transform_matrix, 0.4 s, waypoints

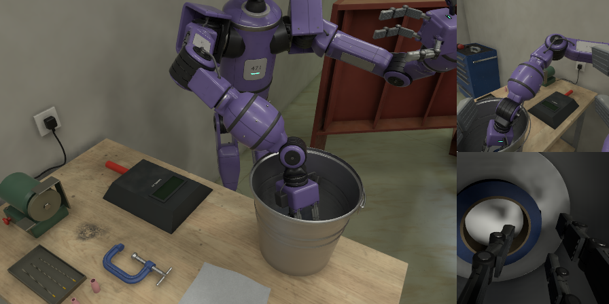R 684 -44 63, 33 7 -94, 92 22 34, 46. L 523 199 535, -3 -100 -8, -97 1 23, 128. Camera 1252 -380 833, -78 18 -60, 23 97 -1
right matrix: -0.229 0.915 0.331 0.684 0.973 0.217 0.075 -0.044 -0.003 0.340 -0.941 0.063; gripper: 0.046
left matrix: 0.225 -0.974 -0.027 0.523 -0.083 0.008 -0.997 0.199 0.971 0.226 -0.079 0.535; gripper: 0.128

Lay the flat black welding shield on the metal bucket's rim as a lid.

right matrix: -0.228 0.910 0.345 0.665 0.974 0.216 0.075 -0.049 -0.006 0.353 -0.936 0.205
left matrix: 0.225 -0.974 -0.026 0.523 -0.083 0.008 -0.997 0.199 0.971 0.226 -0.079 0.535
